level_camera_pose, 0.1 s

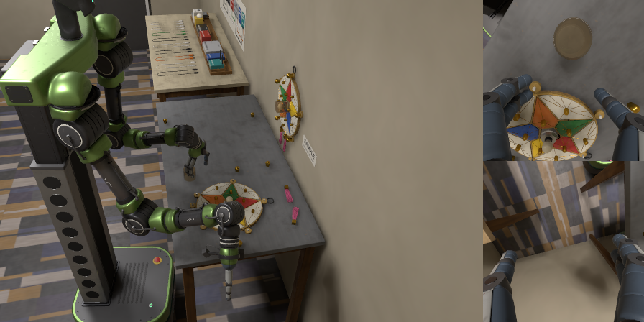R 0 1137 767, 0 100 0, -4 0 100, 126, tips 0 -75 146, 12 74 147, -12 74 147. L -152 1209 1380, 0 100 0, 61 0 80, 85, tips 0 52 146, 12 -50 147, -12 -50 147. Base. Camera 2110, 2 64 77, 100 -4 0
R500784442500600500496500600126t500500500i500500500m500500500 L462802595500600500561500580085t500500500i500500500m500500500 B500500500

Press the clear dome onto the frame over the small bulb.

L454803603500600500561500579086
